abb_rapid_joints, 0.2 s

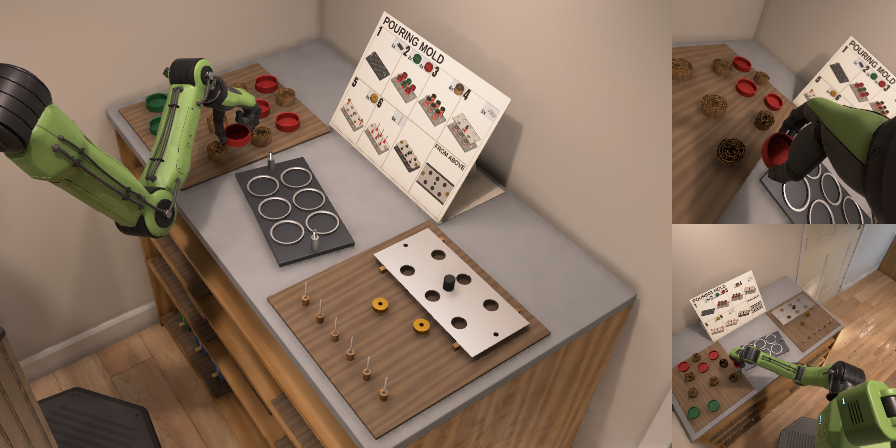R joints 20 16 104 -91 27, 560 -288 111, 0 1 -100, 89 -47 0, 53, tips 15 12 125, 24 79 125, 6 80 125, -10 42 56. Torso joints 788. Base. Camera -650 -896 1120, 69 21 -69, 31 -95 1
MoveAbsJ [19.7,16.4,104.3,-90.8,27.0], vmax, fine, tool0;
g_MoveTo 52.5;
Set_thumb [15.3,11.9,124.5];
Set_index [23.9,78.8,125.3];
Set_middle [6.5,80.0,125.5];
Set_ring [-9.8,42.2,56.4];
Set_torso [787.7];
Set_base [0.0,0.0,0.0];

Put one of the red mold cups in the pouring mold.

MoveAbsJ [20.6,22.4,100.7,-91.9,36.6], vmax, fine, tool0;
g_MoveTo 37.9;
Set_thumb [16.2,30.7,122.3];
Set_index [23.0,70.9,124.4];
Set_middle [6.3,69.6,123.5];
Set_ring [-9.8,42.6,55.9];
